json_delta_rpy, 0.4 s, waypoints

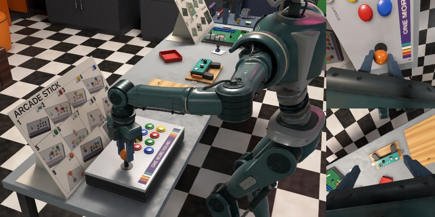R 353 -222 1147, 0 0 -100, 0 100 0, 110. L 268 602 954, 0 0 -100, -97 24 0, 33. Base. Camera -300 1214 1629, 49 -69 -53, -81 -58 1

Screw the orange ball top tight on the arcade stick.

{"right": {"position": {"x": -0.1, "y": 0.0, "z": -0.2}}, "left": {"rotation": {"roll": 0.0, "pitch": 0.0, "yaw": -47.6}, "grip": 0.01}, "base": {"forward": -0.2, "left": 0.2, "turn_left": 0.0}}
